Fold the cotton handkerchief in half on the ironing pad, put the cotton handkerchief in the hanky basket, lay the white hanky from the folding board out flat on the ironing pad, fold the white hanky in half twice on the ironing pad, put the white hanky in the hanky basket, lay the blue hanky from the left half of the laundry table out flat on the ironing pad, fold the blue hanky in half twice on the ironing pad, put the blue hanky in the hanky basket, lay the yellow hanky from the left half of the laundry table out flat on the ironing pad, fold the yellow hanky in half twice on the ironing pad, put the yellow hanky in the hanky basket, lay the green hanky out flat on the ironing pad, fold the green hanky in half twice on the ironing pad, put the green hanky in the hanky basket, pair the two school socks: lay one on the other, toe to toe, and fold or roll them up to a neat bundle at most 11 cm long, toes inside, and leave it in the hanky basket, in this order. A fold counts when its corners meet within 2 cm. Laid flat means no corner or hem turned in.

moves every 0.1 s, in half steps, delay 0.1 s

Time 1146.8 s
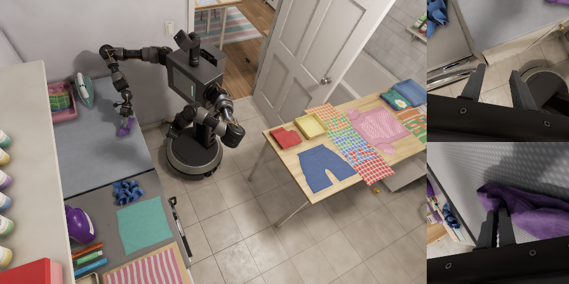C556 R384839500493567426506574567005e352769600 L461792449450587500514509599038e550738422

R501492498
R501494507
R500494513
R502492519
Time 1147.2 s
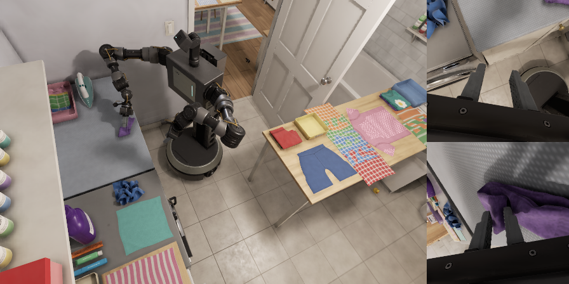C556 R384838501493567426506574567019e352768600 L461792449450587500514509599038e550738422

R503492521
R502492523
R500490522
R502490519
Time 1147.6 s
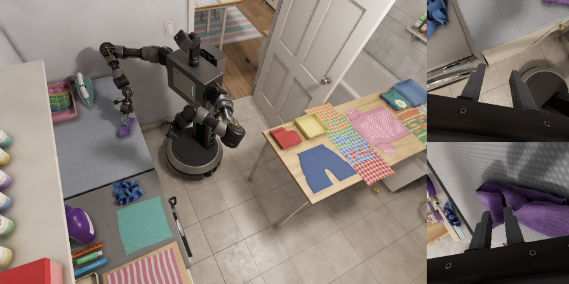C556 R384836505493567426506574567019e352767604 L461792449450587500514509599038e550738422

R501492512
hold
hold
hold
R500494496508498502500
